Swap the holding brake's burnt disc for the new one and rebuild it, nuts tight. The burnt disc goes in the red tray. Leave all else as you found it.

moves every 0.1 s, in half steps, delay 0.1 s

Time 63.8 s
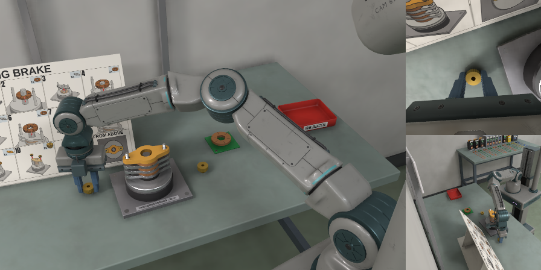C538 R423703449500600500600500505028e509627443

R500502500500500500519
hold
hold
hold
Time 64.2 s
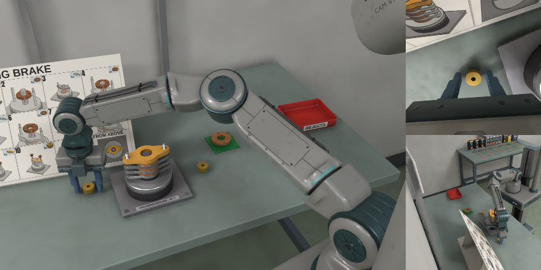C538 R423703449500600500600500505047e509628443

R500496500500502500500
R500478500500516500500
R502454501500532500528
R506422502500548500500
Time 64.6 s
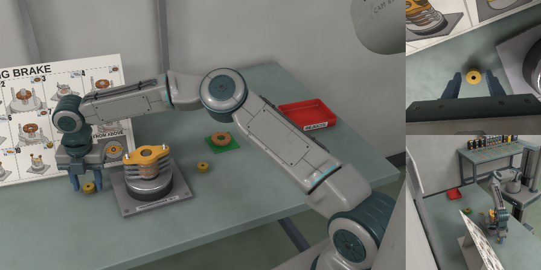C538 R423700449500600500600500498047e509627443

R516400503500556500500
R534392504500560500500
R555398504500560500500e555426498
R575414506500560500500
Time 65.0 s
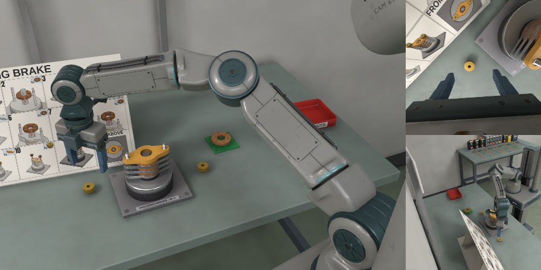C538 R426683449500600500593500464075e514615440

R593430505500558500500
R607452505500560500500
R615474507498560499500
R608510507498560499500
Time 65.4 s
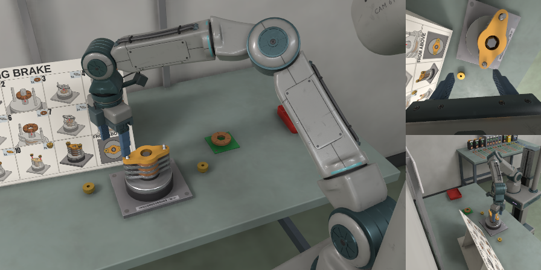C538 R447667451499600501565501424075e532598440

R590540506499556498500e566460490
R551568503499536498500e527494506
R515582505e498518520
R499580502e485526523
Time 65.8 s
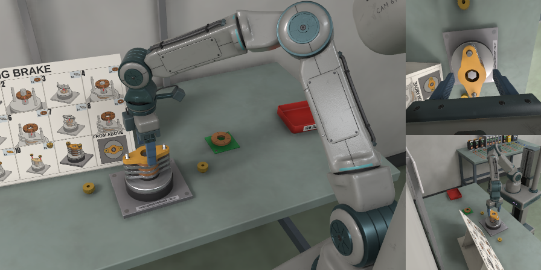C538 R462677452500600500537500407075e545589438

R500564500e486522519
R502536501
hold
hold
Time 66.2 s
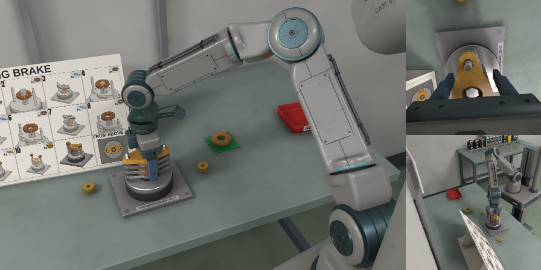C538 R462688453501600500537500407075e542593442

hold
R500502500
R500504500500500500460
R500504500500500500460
R500502500500500500460
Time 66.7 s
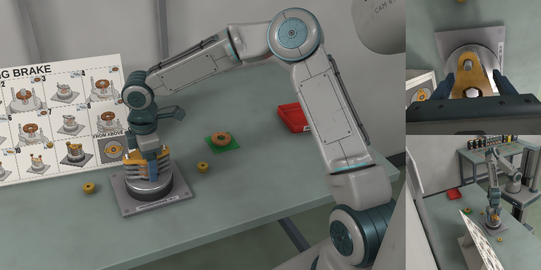C538 R462688452500600500537500407070e542594442

R501502498500500500490
R501498498500500500490
R501488498500500500490
R498470499
R498438499
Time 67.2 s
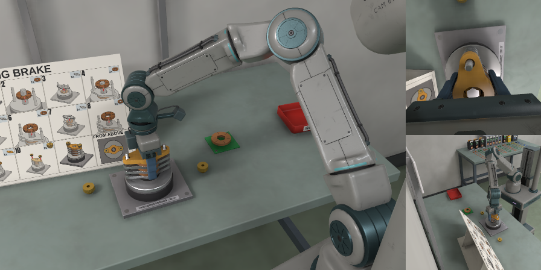C538 R462688453500600500537500407057e542593442

R498416499
R497404497
R495410494
R495440494
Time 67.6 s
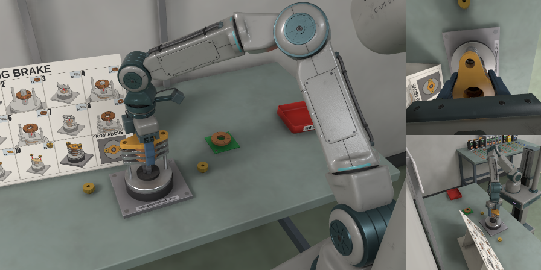C538 R462674453501600500537500407057e545589438

hold
R500494500
hold
hold
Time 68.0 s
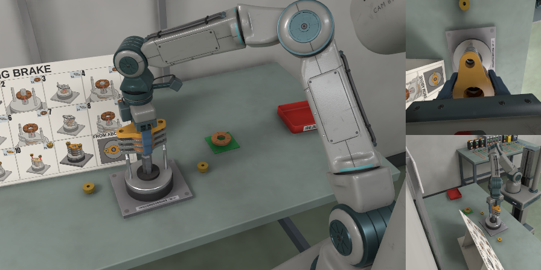C538 R461667452500600500537500407057e545587435

hold
R475490480e482508503
R447486459
R422492439
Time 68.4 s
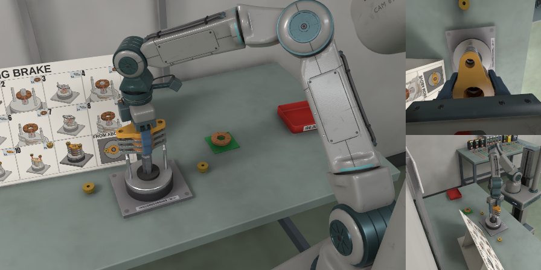C538 R459667451500600500537500407057e544587436

R414504431
R412520432
R413536436
R422554441
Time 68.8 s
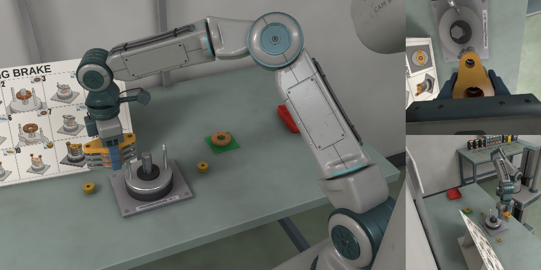C538 R442669437501600500537500407057e529593433

R431566446
R442578458e435558493
R452584467e444560498
R465588477
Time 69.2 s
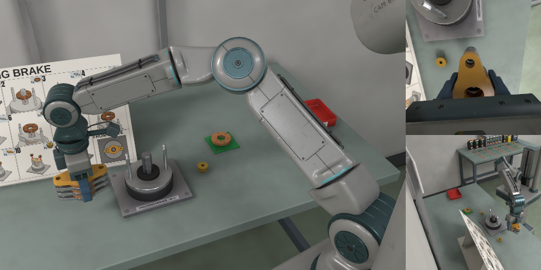C538 R427683426501600500537500407057e513604430

R479582485
R491564495
R498540499
R502514499
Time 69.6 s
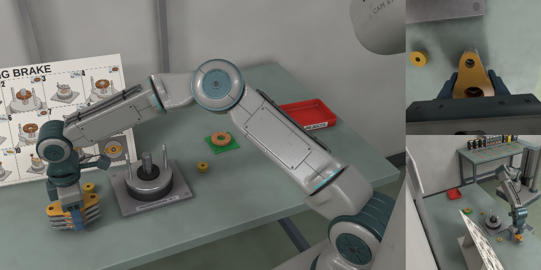C538 R421701422501600500537500407057e505614430

R504500499
hold
hold
R502504501500500500518
hold
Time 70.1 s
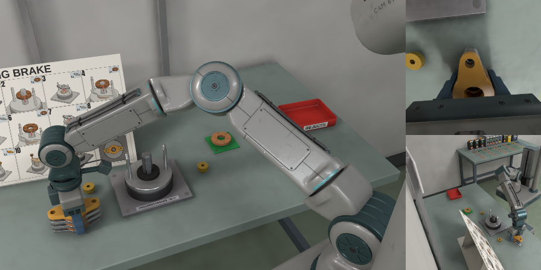C538 R422703422500600500537500407057e505615430

hold
hold
hold
hold
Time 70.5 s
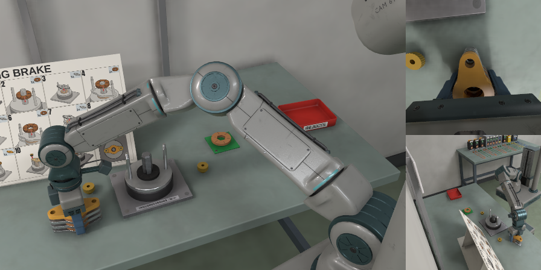C538 R422703422500600500537500407060e505615430

hold
hold
R502484501
R504456501
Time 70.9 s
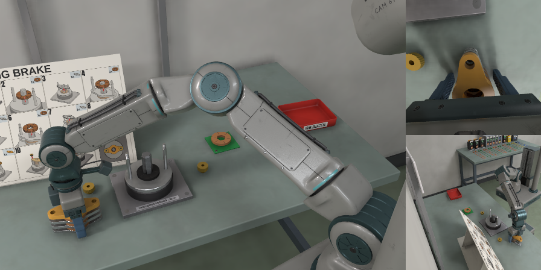C538 R422704423500600500537500407075e505615430

R502430501
R499420502
R511426512
R536440527e542464515
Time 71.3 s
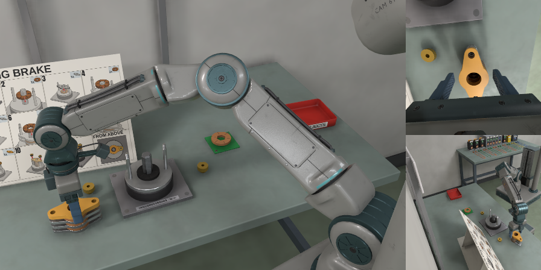C538 R422690423500600500537500407075e507610428

R562456546e562458529
R581470558e576454533
R588482562
R587492564
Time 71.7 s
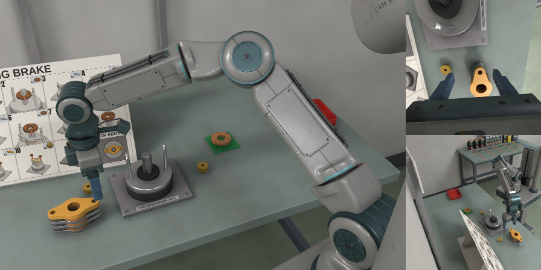C538 R435681433500600500537500407075e519601433

R585502563
R584510561
R580520555
R571532550e553496524
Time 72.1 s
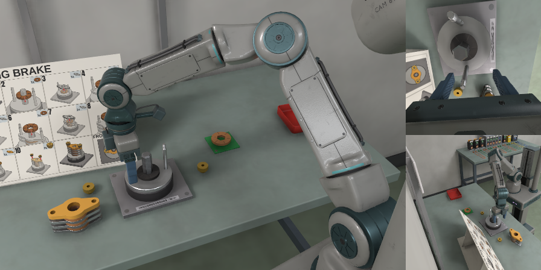C538 R453682446500600500537500407075e535594438

R551540538
R523542520
R505532504
hold
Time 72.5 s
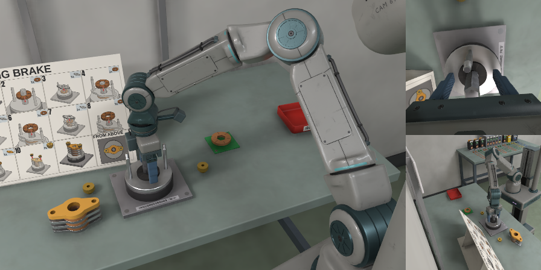C538 R462690452500600500537500407075e542594442

hold
hold
hold
R498498501
R499496502500500500460
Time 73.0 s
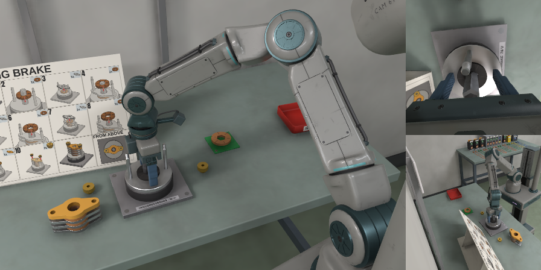C538 R462691452500600500537500407075e541595443

R499496502500500500460
R501498498500500500460
R501498498500500500490
R501496498500500500490
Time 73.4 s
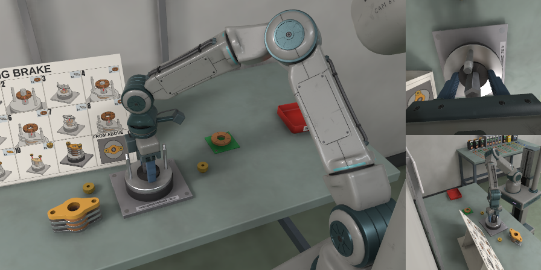C538 R461691453500600500537500407056e541595442

R500474500500500500490
R498448501
R499432504
R499432502
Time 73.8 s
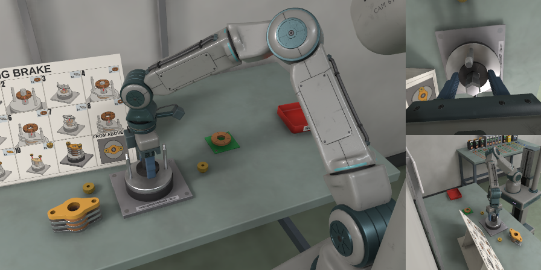C538 R461685453500600500537500407056e542593441

R500432500
R503434503
R528448517e533482493
R559466534
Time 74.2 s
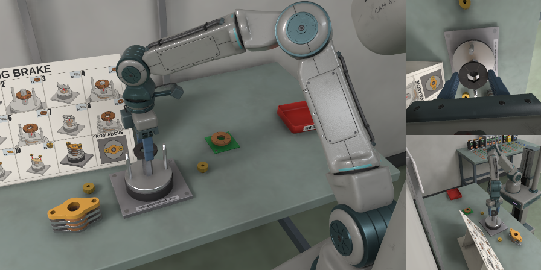C538 R461671453500600501537500407056e545588437

R583480552
R591486559
R595492560
R595496558
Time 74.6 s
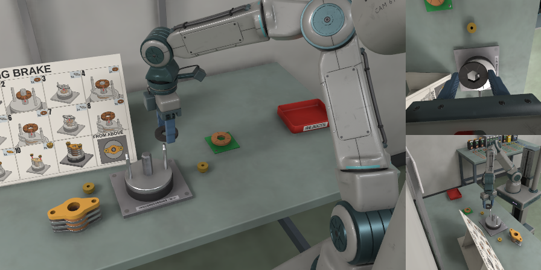C538 R476666462500600501537500407056e558584436

R595498560e563492498
R594500562
R592498561
R591498559
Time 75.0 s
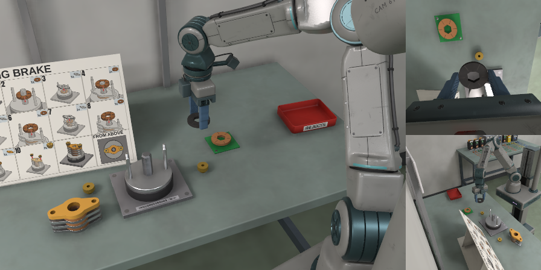C538 R496665475500600500537500407056e571581435

R591500559
R594504562
R592504561
R590506560e547516510
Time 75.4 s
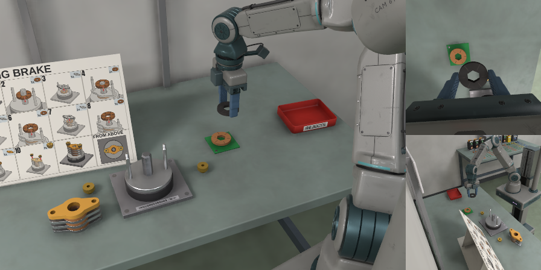C538 R515665488500600500537500407056e581581434

R592510563500500500500e549520517
R595516566e546524520
R592516563
R589518558
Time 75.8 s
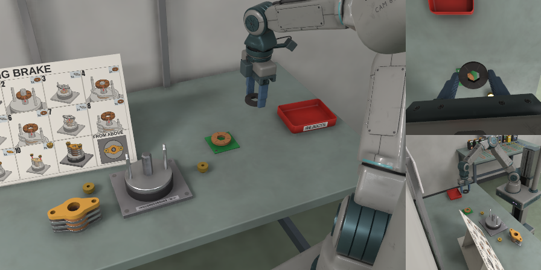C538 R535668501500600500537500407056e591585437

R590522554
R593526553
R592532555
R590536556e540544527
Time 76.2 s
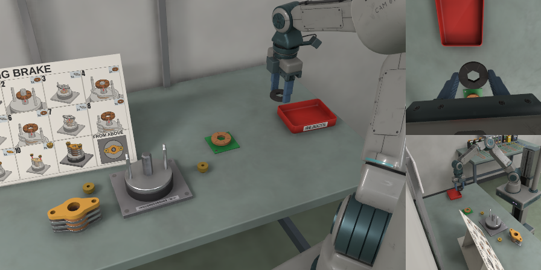C538 R551671512500600500537500407056e598590441

R585548557
R578558553
R559564541
R538562528
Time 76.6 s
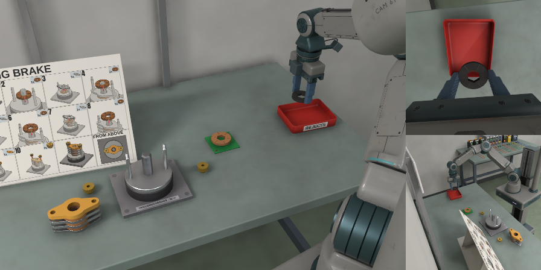C538 R572682525500600500537500407056e606600447

R517540513
hold
hold
hold
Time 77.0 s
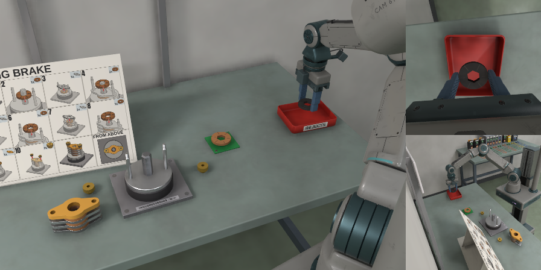C538 R577691529500600500537500407056e608606451

R500520500
R500540500
R498550499
R498548499
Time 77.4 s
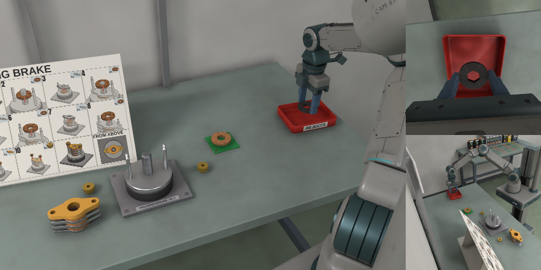C538 R577694529500600500537500407056e608607451

R500538500
R502526501
hold
R501502498
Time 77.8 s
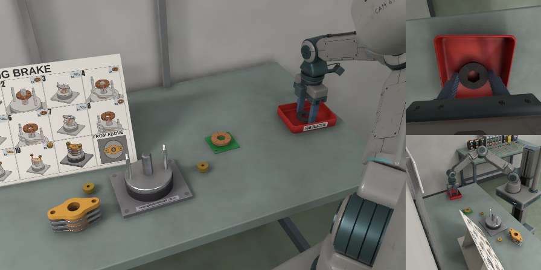C538 R577703529500600500537500407056e608610454

R500502500
Re506504500
R500502500
hold
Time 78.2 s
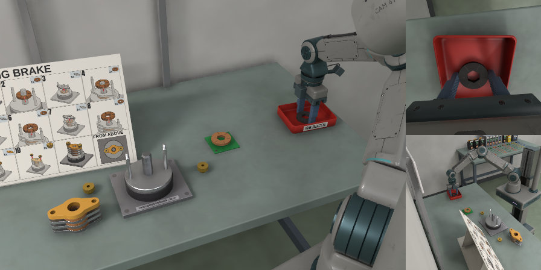C538 R577703529500600500537500407056e608611454

R500502500500500500514
R500502500500500500510
hold
hold
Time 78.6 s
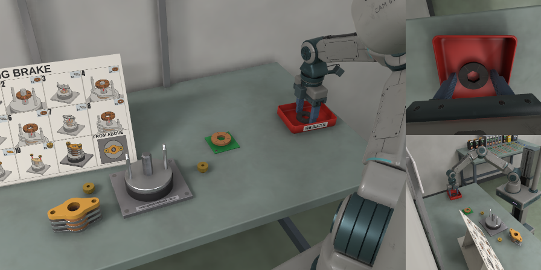C538 R577703529500600500537500407066e609611454

R500494500
R500468500
R494440498500500500510
R471436485
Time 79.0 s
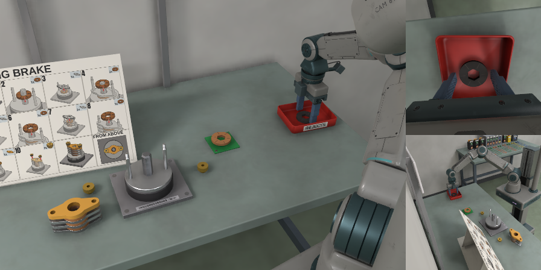C538 R577699529500600500537500407066e609610453

R443452473
R417470463
R406484459e466474494
R400492458e463480497
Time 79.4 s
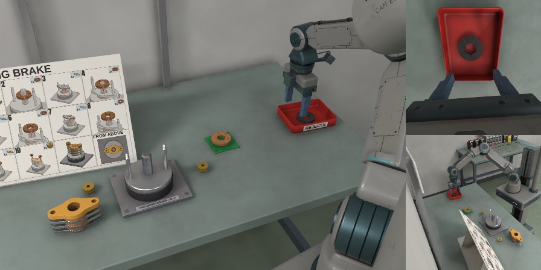C538 R564690523500600500537500407076e604602450

R399496459e458482502
R396498456e454482501
R393502451e451486502
R393506451e448490505
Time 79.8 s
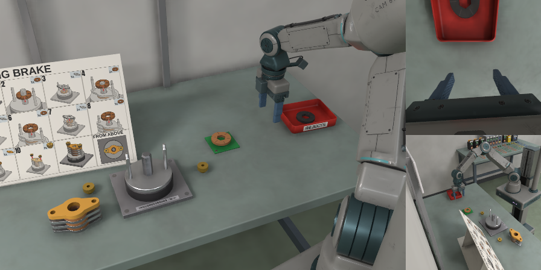C538 R542689514500600500537500407076e595598450

R394508456e445496509
R398512457e445500511
R404516457e447504511
R419524463
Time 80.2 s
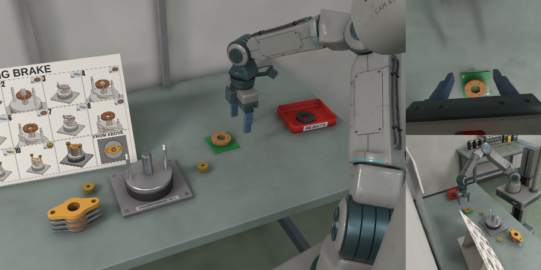C538 R521691504500600500537500407076e583597451

R438532475
R468524488
hold
R500500500
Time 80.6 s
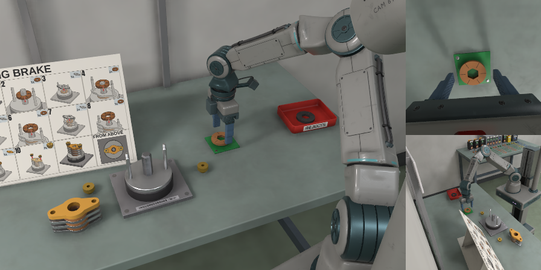C538 R510696499500600500537500407076e575599454

hold
R499502502
R498516501500504500500
R496528501500506500500
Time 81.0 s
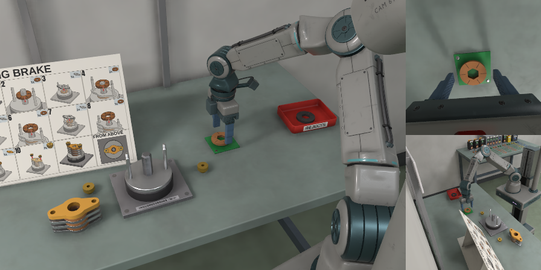C538 R510697500500600500537500407076e575599454

R496524501500504500500
hold
R500500500
hold
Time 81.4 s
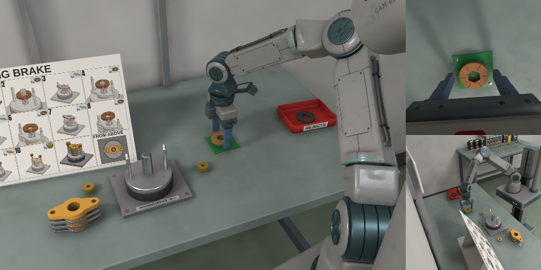C538 R509700500500600500535500406076e574601455

R500500500500500500460
R500500500500500500460
R500500500500500500460
R500500500500500500490
